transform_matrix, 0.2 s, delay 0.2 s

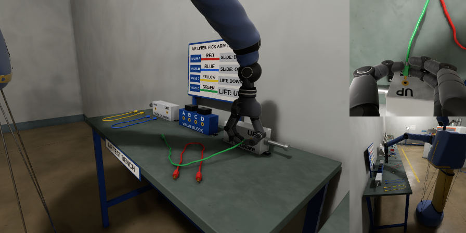R 829 -644 53, 0 0 -100, -4 100 0, 9, tips 0 -19 159, 15 10 161, -15 14 160. Base. Camera 201 -1026 336, 60 76 -25, 79 -62 0
matrix: -0.999 -0.039 0.005 0.829 -0.039 0.999 0.002 -0.644 -0.005 0.002 -1.000 0.053; gripper: 0.009; thumb: 0.000 -0.019 0.159; index: 0.015 0.010 0.161; middle: -0.015 0.014 0.160
base: 0.000 0.000 0.000

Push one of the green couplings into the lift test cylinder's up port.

matrix: -1.000 -0.030 -0.008 0.844 -0.030 1.000 0.002 -0.642 0.008 0.002 -1.000 0.049; gripper: 0.000; thumb: 0.000 -0.015 0.157; index: 0.015 0.008 0.159; middle: -0.015 0.010 0.158
